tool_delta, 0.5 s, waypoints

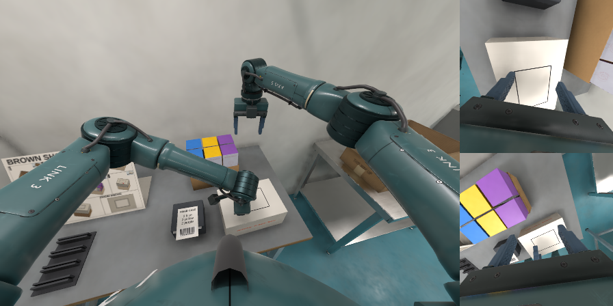R 70 330 496, 0 100 0, 100 0 1, 82. L 33 503 303, -1 93 38, -2 -38 93, 82. Base. Head 0 42. Camera 648, 0 67 74, 100 0 0

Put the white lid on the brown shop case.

R500500500500500499501 L501500499500499499500 B498499616 E501500
